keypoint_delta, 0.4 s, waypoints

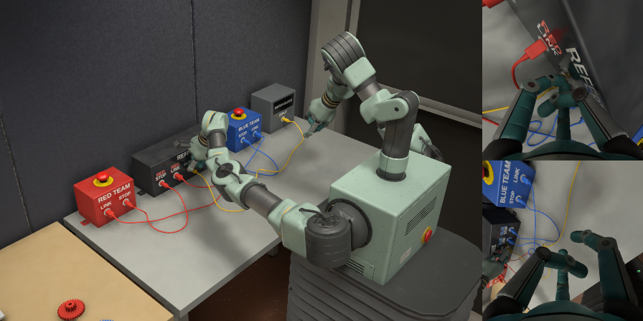R 237 858 1592, -36 87 34, 63 50 -59, 33, tips 0 28 102, 20 11 146, -19 12 147. L -164 964 1522, -37 87 34, -63 -50 59, 10, tips 0 -28 102, 6 0 143, -5 0 142. Base. Camera 1027, 0 53 85, 100 -1 0

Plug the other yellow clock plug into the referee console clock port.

R500499499504503498498499503t500500500i499499499m500500500 L511507490497498502503502496t500500499i487503493m511501494 B500500500
